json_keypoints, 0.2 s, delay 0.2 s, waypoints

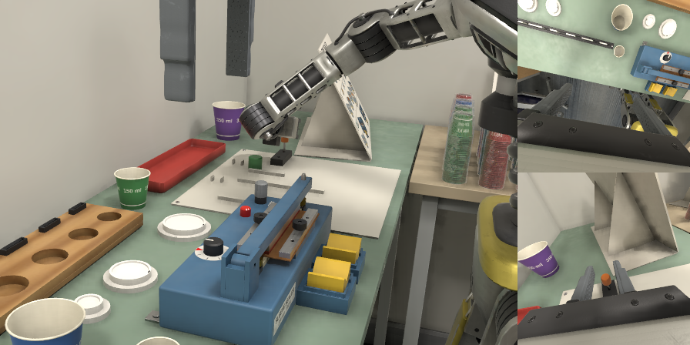R 485 -526 899, -4 -95 -30, -100 4 1, 34. L 302 393 1182, 0 0 -100, 0 -100 0, 110. Base. Camera 122 837 1261, 28 -90 -32, -95 -31 4
{"right": {"points": [489.0, -411.2, 934.9, 511.9, -526.7, 899.2, 457.5, -524.7, 899.5]}, "left": {"points": [302.3, 393.5, 1302.2, 302.4, 328.4, 1182.3, 302.3, 458.4, 1182.2]}, "base": [0.0, 0.0, 0.000]}

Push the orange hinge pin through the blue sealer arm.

{"right": {"points": [489.1, -409.9, 918.7, 511.9, -525.4, 882.9, 457.6, -523.4, 883.1]}, "left": {"points": [302.4, 393.6, 1301.8, 302.4, 328.5, 1181.9, 302.3, 458.5, 1181.7]}, "base": [-0.2, 0.1, 0.000]}
